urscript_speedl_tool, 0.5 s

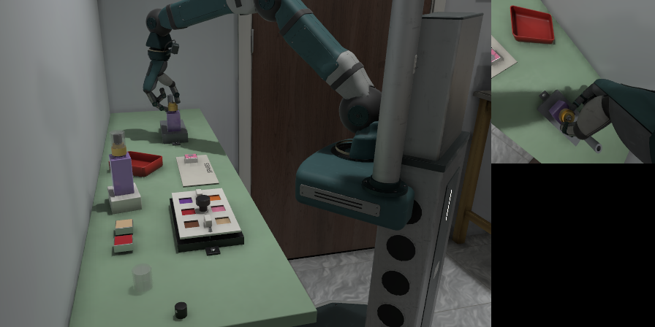R -227 307 1289, 50 84 23, -81 54 -22, 14, tips 15 26 124, 16 66 124, 7 43 71. Camera 1218, 0 36 93, 100 0 0

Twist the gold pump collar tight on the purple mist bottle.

speedl(in_tool([-0.009, -0.004, 0.003, 0.05, 1.27, 1.69]), a=5)
rq_move(255)
set_thumb([0.000, 0.002, 0.000])
set_index([0.000, -0.003, 0.001])
set_middle([0.000, 0.000, -0.008])
